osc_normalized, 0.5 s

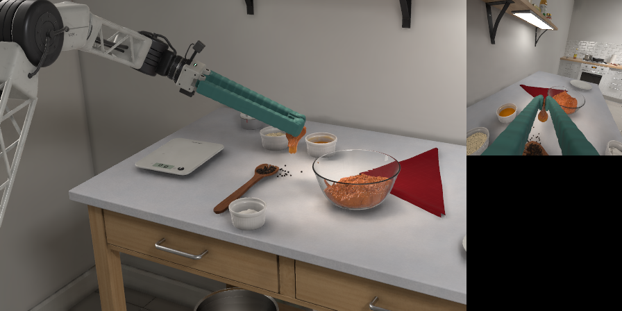R 1108 -167 148, 32 -84 -43, -93 -36 -1, 5. Camera -502 -1046 830, 77 51 -38, 53 -84 -5

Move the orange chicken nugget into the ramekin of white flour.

[-0.659, -0.067, -0.009, 0.000, 0.000, 0.000, 0.93]
